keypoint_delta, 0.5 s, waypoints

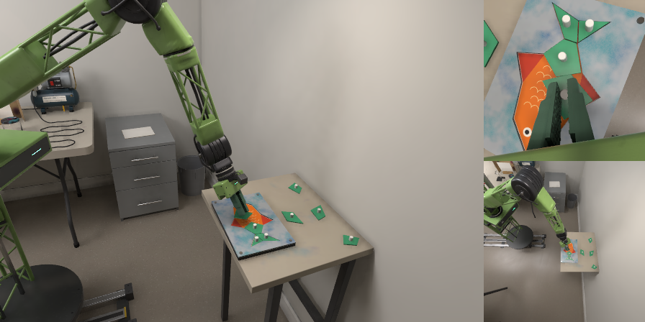R 46 649 793, 46 84 -31, -56 0 -83, 10. Base. Camera 695, 3 49 87, 100 -6 0

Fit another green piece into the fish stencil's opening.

R493506499495497479504497497 B500500500
